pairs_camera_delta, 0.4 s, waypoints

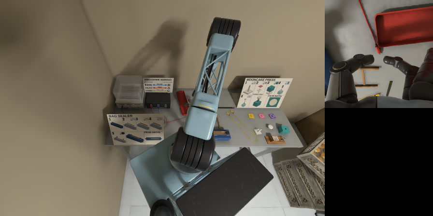R 290 35 1214, 5 50 87, 1 -87 50, 22, tips 0 -24 158, 30 125 157, 0 22 160, -30 125 157. Base. Head -32 57. Camera 1097, 0 -54 -84

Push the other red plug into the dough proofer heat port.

position x=+2 y=+26 z=+40 rotation rx=-0.2 ry=+2.5 rz=+4.7 grip=+1 thumb thumb_x=+0 thumb_y=+0 thumb_z=+0 index index_x=+0 index_y=+0 index_z=+0 middle middle_x=+0 middle_y=+0 middle_z=+0 ring ring_x=+0 ring_y=+0 ring_z=+0 | base forward=+0 left=+0 turn_left=+0.0
